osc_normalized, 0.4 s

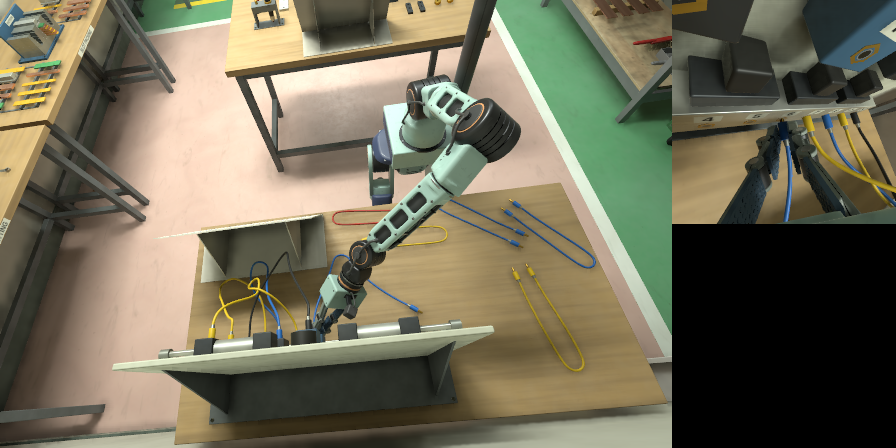R 602 -386 75, 49 -56 -67, 0 -77 64, 13. Base. Camera 740 -250 967, -46 -6 -89, 8 99 -11

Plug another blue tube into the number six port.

[0.080, 0.013, 0.016, 0.000, 0.000, 0.000, 1.00, -0.002, 0.001, -0.001]
